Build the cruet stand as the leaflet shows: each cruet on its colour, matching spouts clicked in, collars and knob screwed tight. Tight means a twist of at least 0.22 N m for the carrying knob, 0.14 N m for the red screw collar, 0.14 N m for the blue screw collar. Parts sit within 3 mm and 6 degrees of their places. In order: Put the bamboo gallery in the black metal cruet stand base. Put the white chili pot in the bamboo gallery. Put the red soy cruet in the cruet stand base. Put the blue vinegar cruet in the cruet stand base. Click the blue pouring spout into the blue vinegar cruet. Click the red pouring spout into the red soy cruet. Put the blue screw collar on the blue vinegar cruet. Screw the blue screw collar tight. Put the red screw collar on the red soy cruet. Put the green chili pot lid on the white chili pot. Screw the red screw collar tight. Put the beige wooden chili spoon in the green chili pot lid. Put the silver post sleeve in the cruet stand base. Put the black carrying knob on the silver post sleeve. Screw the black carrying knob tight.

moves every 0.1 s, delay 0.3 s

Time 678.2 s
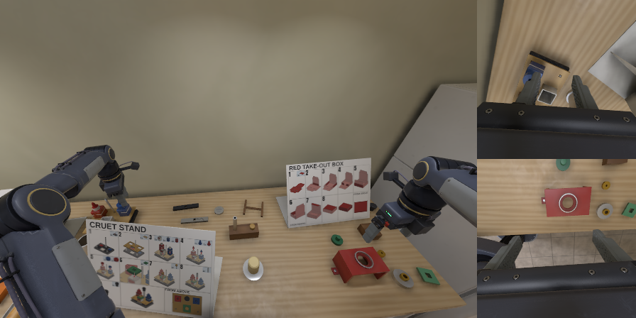C537 R605619317501600500599499516110e579540245 L384645368500600499548500412048e405569296

R455520523501494500500 L548497476500474499500
R455519522500494501500 L548497477500474500500
R454520523500494501500 L548498477500474500500
R455520522501494500500 L547497478500475499500
R456520521501494500500 L548497477500475499500
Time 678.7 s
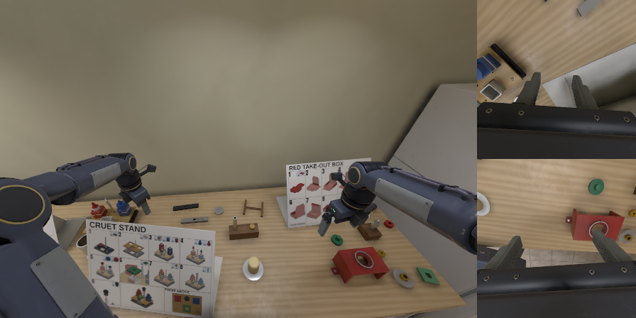C537 R580631330501600500596499527110e583542256 L410644355500600500583500445048e415554285

R464516517500495501500 L548497477499475499500
R475511512500497501500 L544498479500477499500
R486506506 L537498481500481500500
R496501501 L525498486500487500500
R500499499501500500500 L514498492500493499500
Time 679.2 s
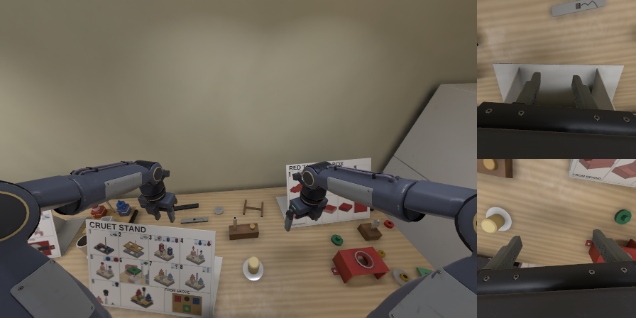C537 R558641341500600499593500536110e584546275 L436643344500600500599500488048e423547277

hold
hold
hold
hold
hold
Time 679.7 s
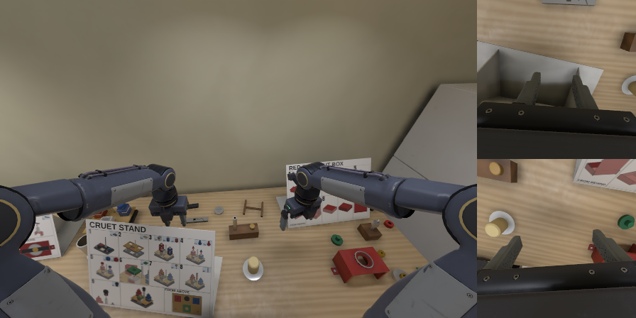C537 R555642342500600500593500537110e583547279 L445643339500600501600499505048e426544274

hold
R500499498
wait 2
R500499499
hold
B500498499
B500492497
B500482494
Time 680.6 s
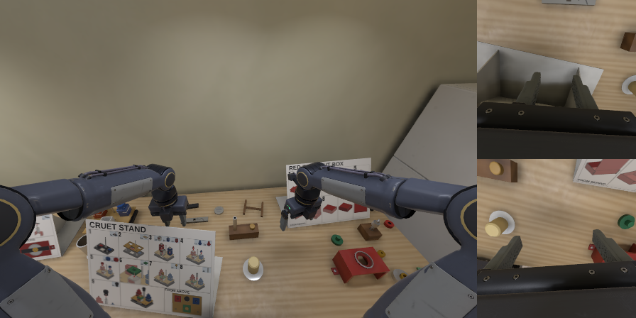C537 R555642342500600500593500537110e583546278 L445643339501600500600499505048e426544274

B501472491
B501463487
B500456484
R501499499 B500449482
B500443480
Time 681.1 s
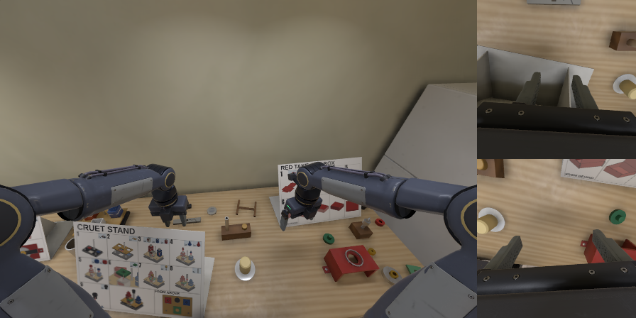C537 R556642342501600500593500537110e584546278 L446643339501600500600499505048e426544274

B500438479
B500434477
B500431476
B500432476
B500432476
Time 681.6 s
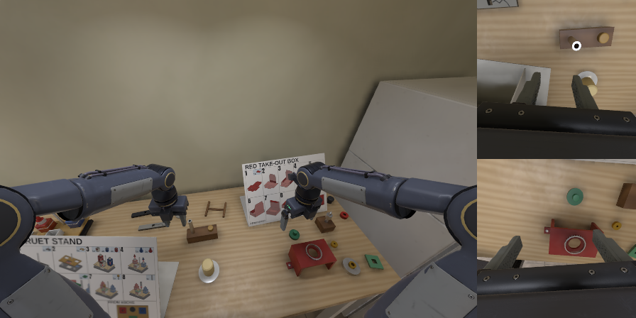C537 R556642342501600500593499537110e584546278 L445643339501600500600499505048e427544274

B500432476
B500437478
B500441480
B500446481
B500453483
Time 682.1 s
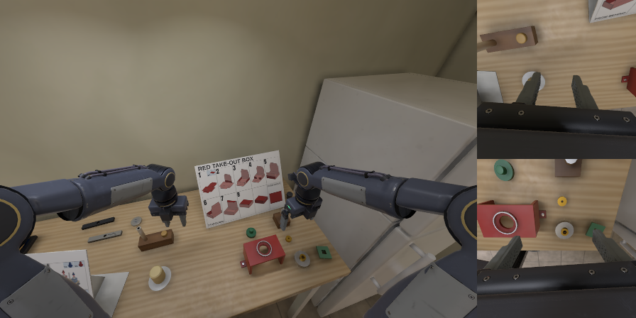C537 R555642342500600500593500537110e579546278 L445643339501600500600499505048e422544273

B501462486
B501470490
B500479493
B500488496
L498500498500500500500
